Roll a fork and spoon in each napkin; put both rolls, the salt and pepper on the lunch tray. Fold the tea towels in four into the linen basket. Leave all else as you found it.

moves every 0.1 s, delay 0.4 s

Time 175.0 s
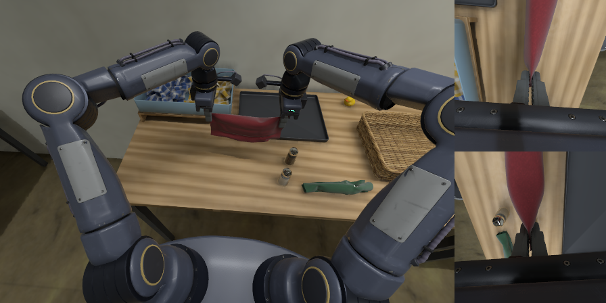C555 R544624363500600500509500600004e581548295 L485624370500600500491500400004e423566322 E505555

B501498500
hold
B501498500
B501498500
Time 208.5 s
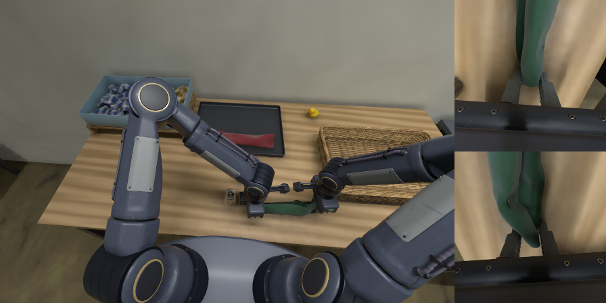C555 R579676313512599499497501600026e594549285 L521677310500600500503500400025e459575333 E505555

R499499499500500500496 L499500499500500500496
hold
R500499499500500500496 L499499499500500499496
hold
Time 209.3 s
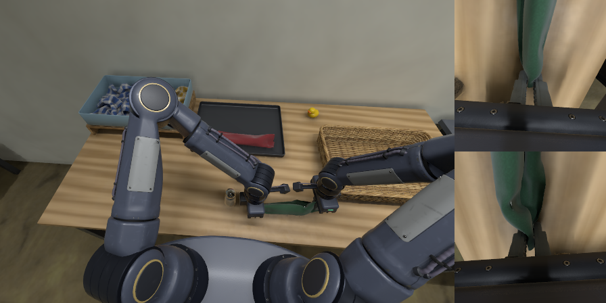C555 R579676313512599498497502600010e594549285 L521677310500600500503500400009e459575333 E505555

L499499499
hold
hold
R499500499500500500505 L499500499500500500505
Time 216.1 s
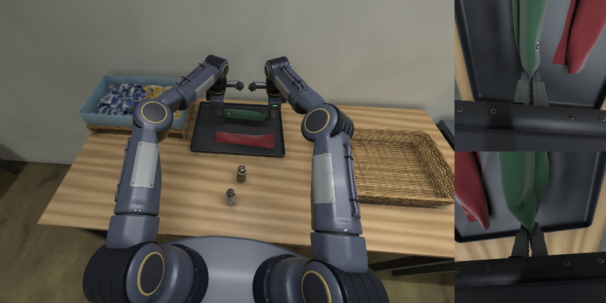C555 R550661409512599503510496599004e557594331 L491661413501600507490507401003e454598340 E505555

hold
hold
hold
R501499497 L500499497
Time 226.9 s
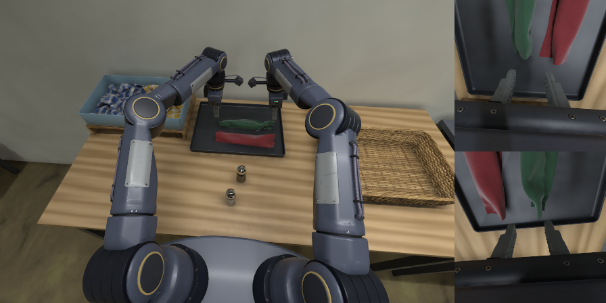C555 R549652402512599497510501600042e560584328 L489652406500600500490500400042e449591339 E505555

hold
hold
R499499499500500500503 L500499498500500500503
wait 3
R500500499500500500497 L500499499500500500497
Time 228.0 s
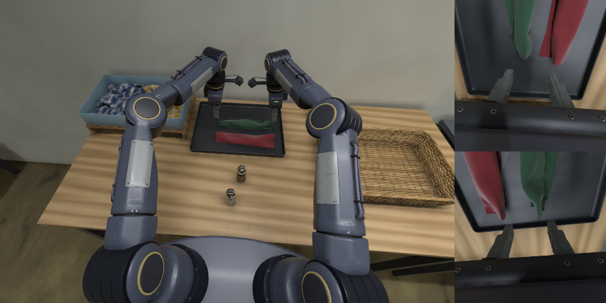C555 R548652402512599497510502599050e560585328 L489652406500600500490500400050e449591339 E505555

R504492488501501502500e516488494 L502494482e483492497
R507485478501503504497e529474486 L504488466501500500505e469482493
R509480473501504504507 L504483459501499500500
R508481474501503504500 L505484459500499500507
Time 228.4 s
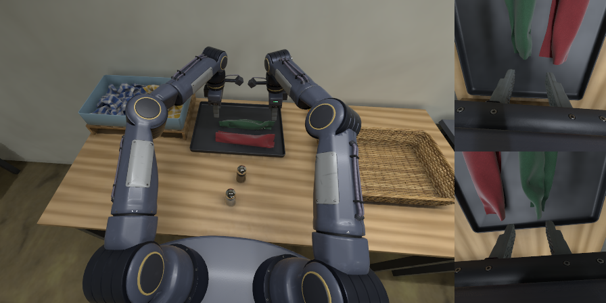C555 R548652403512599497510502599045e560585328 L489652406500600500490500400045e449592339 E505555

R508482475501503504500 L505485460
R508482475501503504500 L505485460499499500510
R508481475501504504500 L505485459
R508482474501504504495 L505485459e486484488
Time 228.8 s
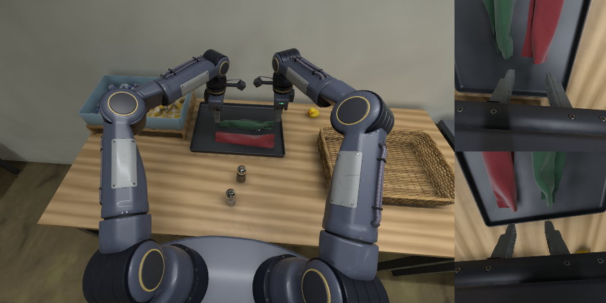C555 R552646393507600499514500599042e572572320 L491647391500600501491501400045e437582335 E505555

R510486472500506503500 L506490458e487487489
R514490469499510501494 L505496456e488487489
R516492467500512500504 L505499453e490486488
R515492466500512500500 L505499453500500500504e492486488
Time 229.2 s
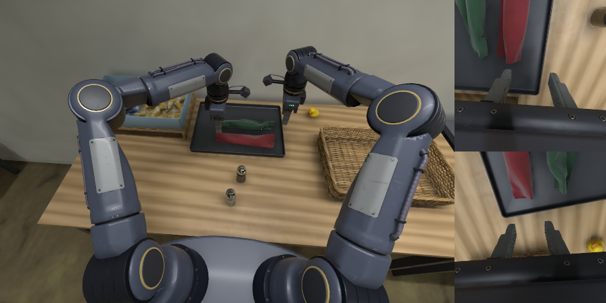C555 R555638383501600501520499598042e580562310 L493641375500600501492501400055e430573329 E505555

R514493467500511500500 L505499454e494487489
R514493467499511500496 L505499454499500499505e495488489
R515492466499512500500 L505499454e497488489
R515492467500512500494 L505499455499500500506e500488490
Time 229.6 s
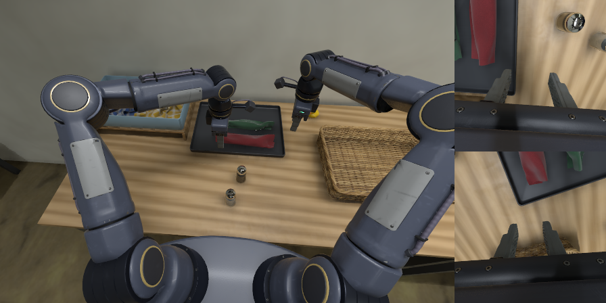C555 R560635371500600501533499594036e585555301 L495640358500600501492501400055e426569325 E505555

R514492467500511500504 L506499454e502488491
R513493469499510500500 L505501455e503490493
R508495480499507500500 L505509456e506493497
L505516462e510497502
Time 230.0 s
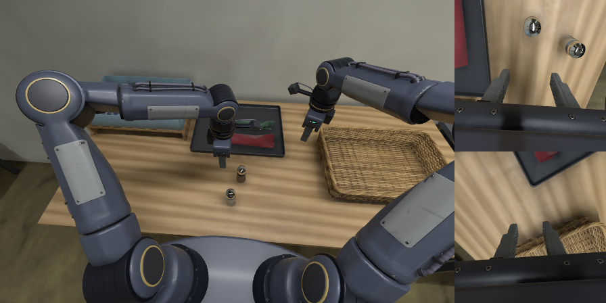C555 R567632357500600500549500587036e588547288 L497640339500600500492500400062e424563320 E505555

L503513477e507500503
L501504492e502501501
Le499501500
L499499499
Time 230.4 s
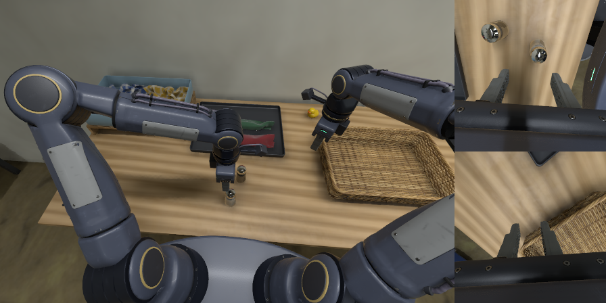C555 R571630348500600500559500580030e589542277 L500643320500600500492500400062e426558317 E505555

hold
hold
hold
L499500500
hold
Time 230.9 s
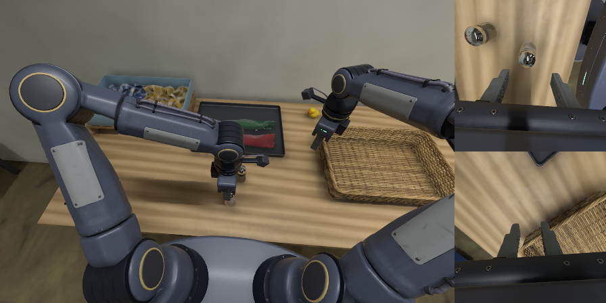C555 R571630348500600500559500581030e589542277 L500645316500600500492500400062e427558317 E505555

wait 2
L500507500
L501516500
L501520500
L501520500
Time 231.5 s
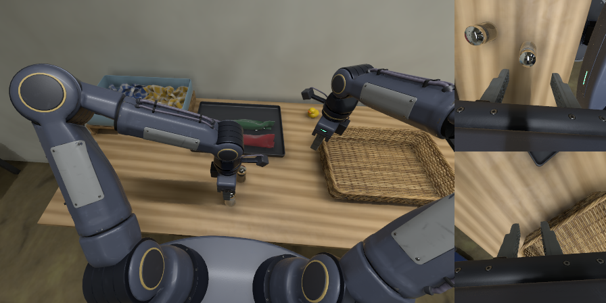C555 R571630348500600500559500581030e589542277 L500645317500600500492500400062e427558317 E505555

L501519500
L501518500
L500519500e505512511
L500521500e506513512
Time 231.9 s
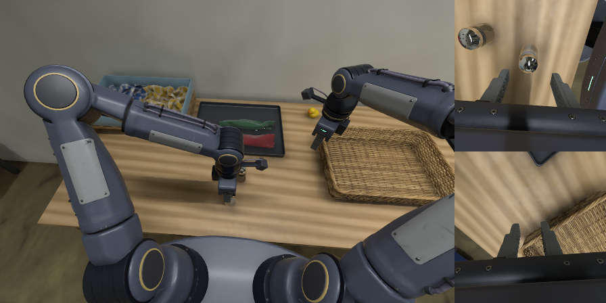C555 R571630348500600500559500581030e589542277 L501653317500600500492500400062e430561321 E505555

L500522499e506513511
L499520499e506511509
L499512499e503507505
hold
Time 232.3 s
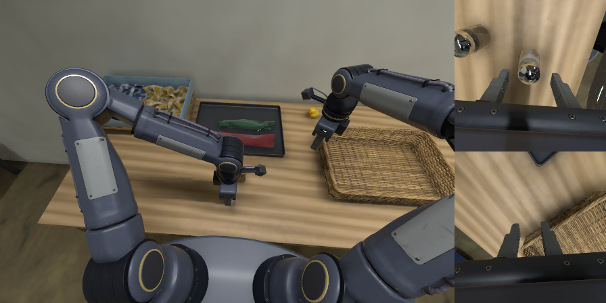C555 R571630348500600500559500581030e589542277 L501662318500600500492500400062e433566326 E505555

hold
hold
L499499499500500500496
hold
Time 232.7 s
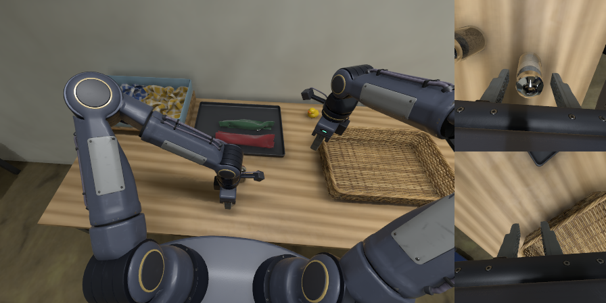C555 R571630348500600500559500581030e589542277 L501667317500600500492500400062e434569328 E505555

hold
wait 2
L500500499501500500496
hold
L499499499500500500496
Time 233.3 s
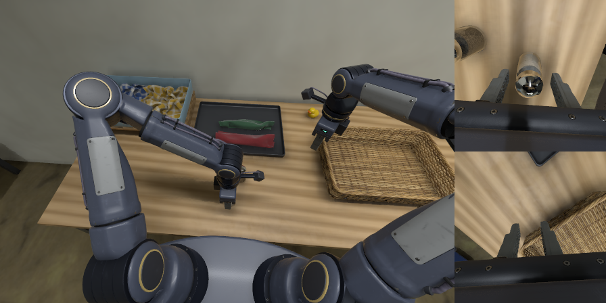C555 R571630348500600500559500581030e589542277 L501667317500600500492500400058e434569328 E505555

hold
L500500499500500500496
L500500499
L500499499500500500496
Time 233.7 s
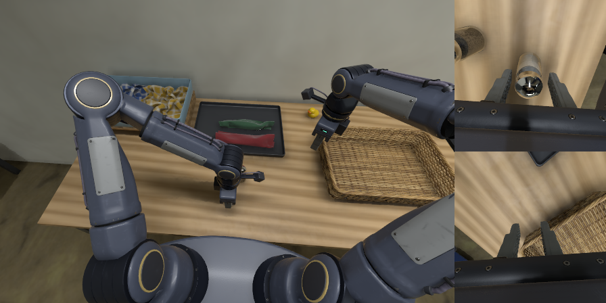C555 R571630348500600500559500581030e589542277 L501667317500600500492500400050e434568328 E505555

hold
L499500499500500500496
hold
L499500499500500500496
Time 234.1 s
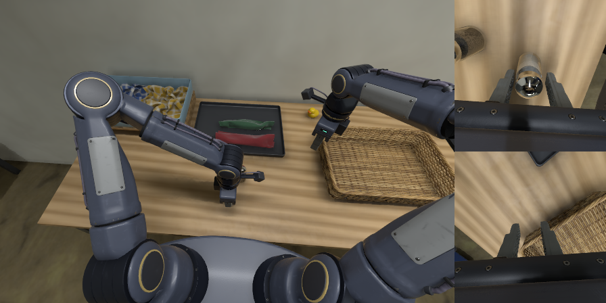C555 R571630348500600500559500581030e589542277 L501667317500600500492500400042e435569328 E505555

hold
hold
hold
L500499499500500500496
hold
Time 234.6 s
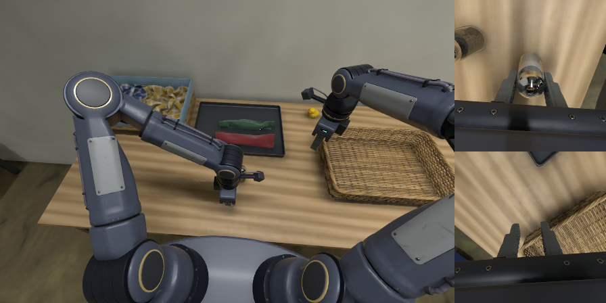C555 R571630348500600500559500581030e589542277 L501667317500600500492500400037e434569328 E505555

hold
L497489501
L494478502
L493473503
L492476504
L485481513e479494488
L478486522e473498488
L474489527e472500487
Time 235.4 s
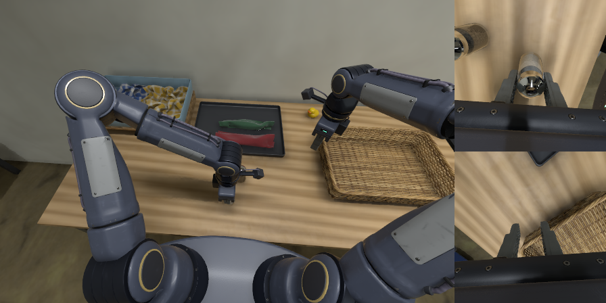C555 R571630348500600500559500581030e589542277 L500661318500600500492500400037e431564324 E505555

L473490528
L474490528
L475491528
L481494531
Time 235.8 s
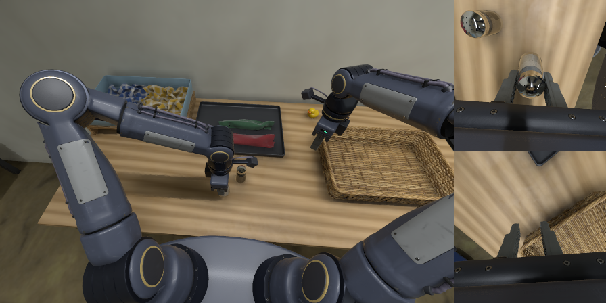C555 R571630348500600500559500581030e589542277 L494655324500600500492500400037e423562320 E505555

L489498533
L493499536e499513511
L493499536e500514512
L493499535e501513511
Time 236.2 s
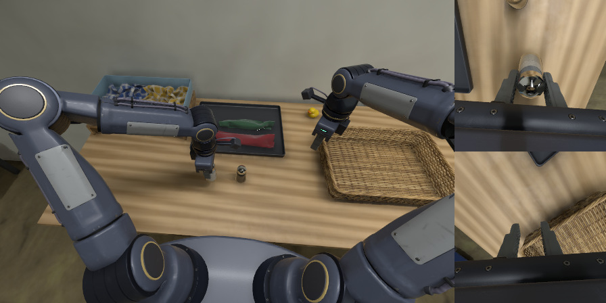C555 R571630348500600500559500581030e589542277 L483650336500600499492499400037e414562314 E505555

L493499534
L494499535
L494499535
L493500535
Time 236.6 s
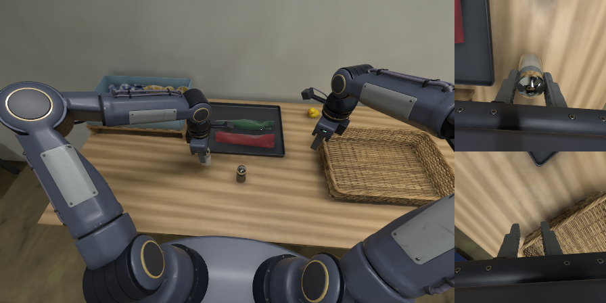C555 R571630348500600500559500581030e589542277 L478650353500600499492499400037e413568318 E505555

L493499535
L493499535e508515513
L494499534e510517514
L497502532
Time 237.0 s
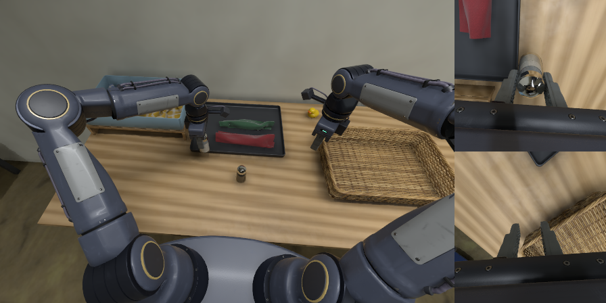C555 R571630348500600500559500581030e589542277 L476650368500600499492499400037e416573323 E505555

L500505530
L501506529
L501506528
L501506528
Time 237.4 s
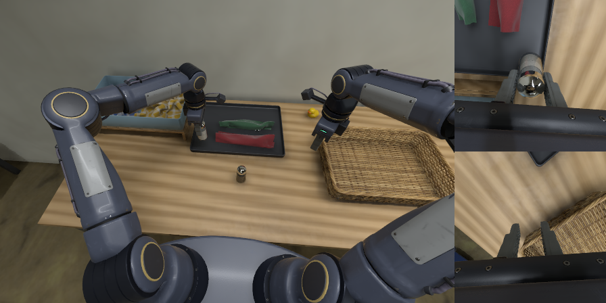C555 R571630347500600500559500581030e589542277 L473651384500600499492499400037e421580329 E505555

L501506529
L501506529
L501507527
L501510517
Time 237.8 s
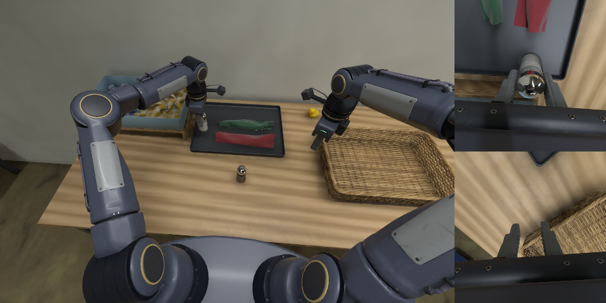C555 R571630347500600500559500581030e589542277 L473654396500600499492499400037e429586335 E505555

L500514505
L499516501
L500514500
L500509500
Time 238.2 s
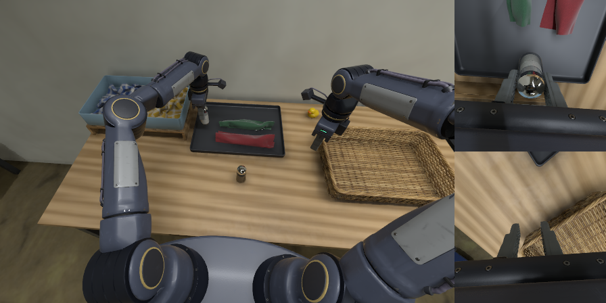C555 R571630347500600500559500581030e589542277 L474657408500600499492499400037e440594339 E505555

hold
hold
hold
hold
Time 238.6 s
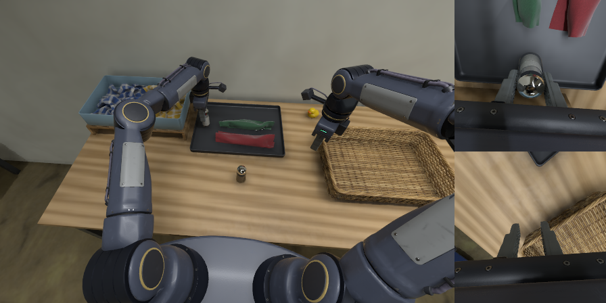C555 R571630347500600500559500581030e589542277 L474664409500600500492500400037e440597340 E505555

hold
L500498498
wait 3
L500501499
L500503498
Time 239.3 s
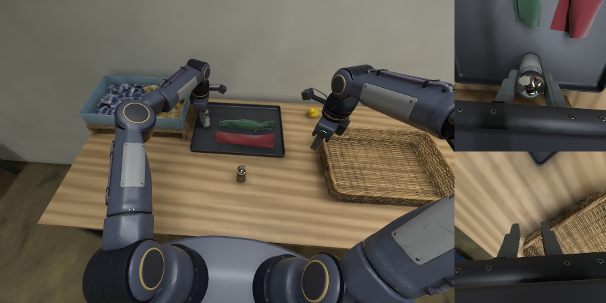C555 R571630347500600500559500581030e589542277 L474664409500600500492500400037e440597340 E505555

L500504498e498507500
L499503499
L500503499
L501503499
hold
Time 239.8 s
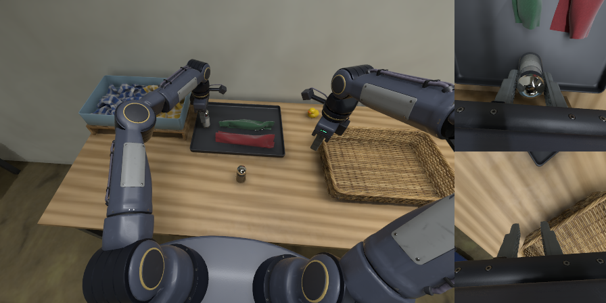C555 R571630347500600500559500581030e589542277 L474665409500600500492500400037e439598340 E505555

hold
L500501498500500500521
hold
hold
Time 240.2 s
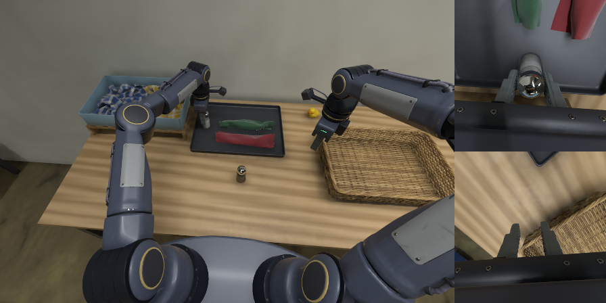C555 R571630347500600500559500581030e589542277 L474666409500600500492500400037e439599340 E505555

hold
hold
hold
hold
hold
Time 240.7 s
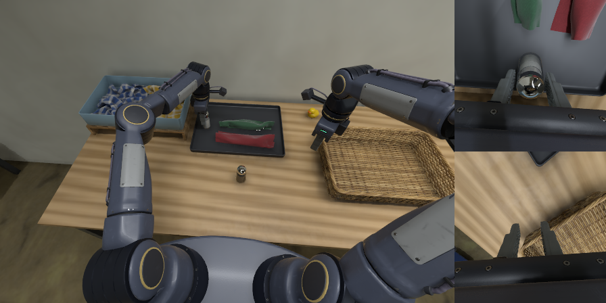C555 R571630347500600500559500581030e589542277 L474667409500600500492500400051e439599340 E505555

L499480499
L499461499
L499453499
L500458495
L508471481
L515486465
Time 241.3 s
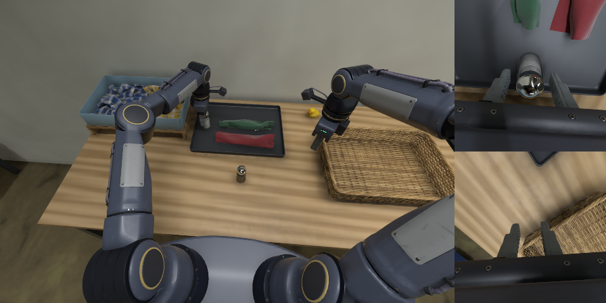C555 R571630347500600500559500581030e589542277 L474664409500600500492499400058e439597340 E505555

L518493457e474481488
L519495457e480484489
L519496458e486485489
L520496457e490486490
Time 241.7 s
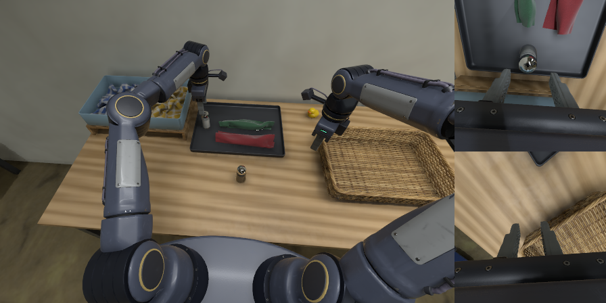C555 R571630347500600499559500581030e589542277 L476647404500600500492500400058e436585336 E505555

L520495457
L519496458500500499504
L520500459
L522503461
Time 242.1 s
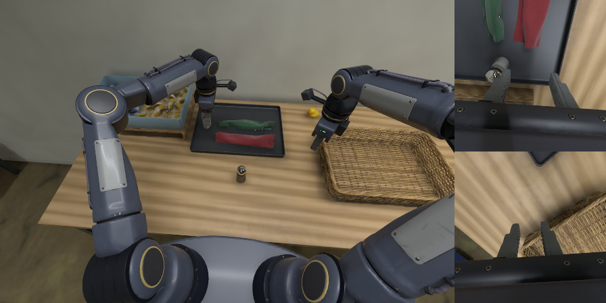C555 R571630347500600499559500581030e589542277 L485645387500600500492500400058e429578331 E505555

L523504462
L524504463e509497500
L523503463e510498501
L523504462e513497502
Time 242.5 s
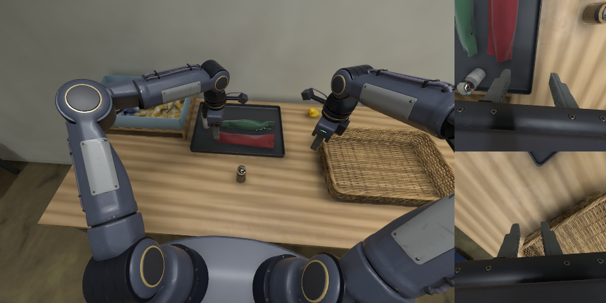C555 R571630348500600500559500581030e589542277 L493645369500600501492501400061e428572328 E505555

L522503463e515495502
L522505465e516497502
L515509475
L508513485
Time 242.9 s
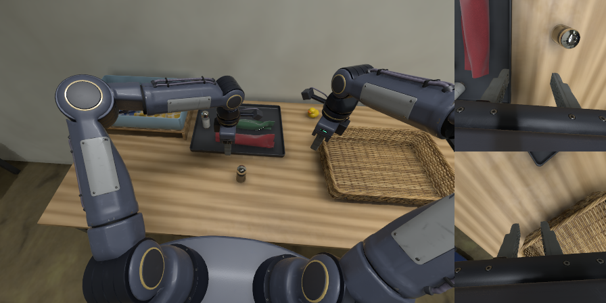C555 R571630348500600499559500581030e589542277 L502646355500600500492500400062e431570327 E505555

L502509494
hold
hold
hold
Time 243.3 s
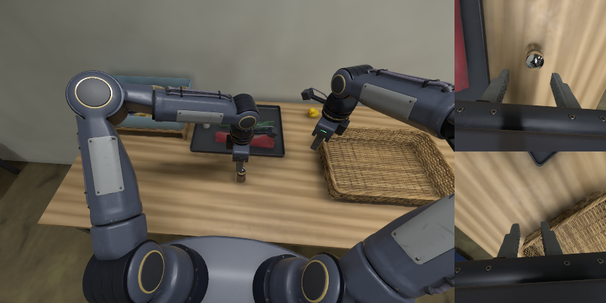C555 R571630348500600500559500581030e589542277 L511650341500600500492501400062e437569329 E505555

hold
hold
L499500500
hold
L500500500
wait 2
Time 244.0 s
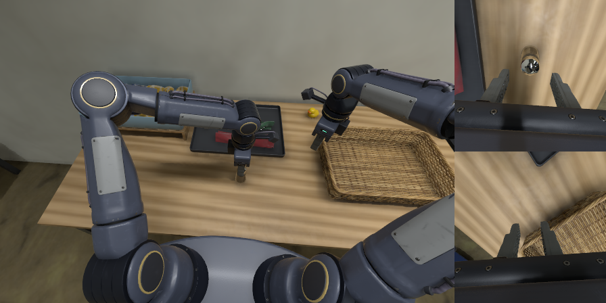C555 R571630348500600500559500581030e589542277 L512651341501600500492500400062e437569329 E505555

L499509499
L499519499
L500524499
L500524499
L500523499e504514508
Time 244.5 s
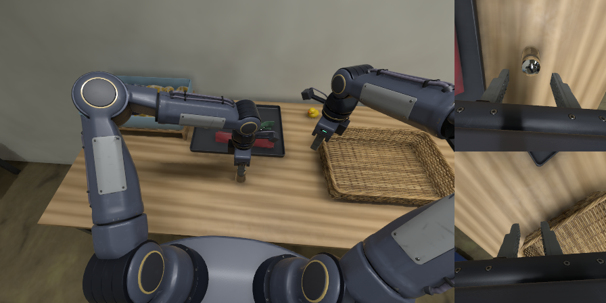C555 R571630348500600500559500581030e589542277 L512652341501600500492500400062e438570329 E505555

L500521498e504514508
L500514499
hold
hold
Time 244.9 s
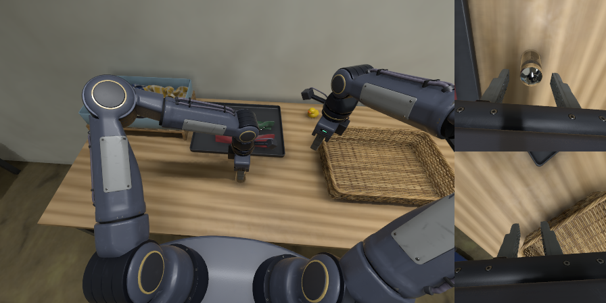C555 R571630348500600500559500581030e589542277 L512662341500600500492500400062e440575332 E505555

hold
L499499499500500500496
hold
hold
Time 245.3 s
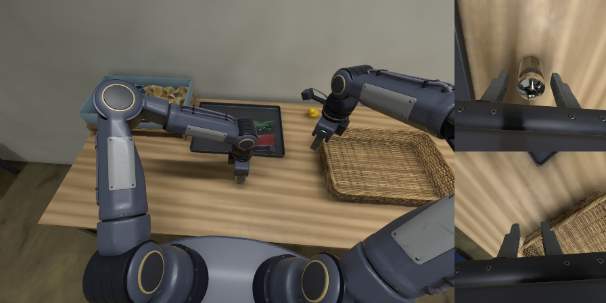C555 R571630348500600500559500581030e589542277 L512667341501600500492500400062e440577333 E505555

hold
L500499499500500500496
hold
L499500499500500500496
L499500499
L499500499500500500496
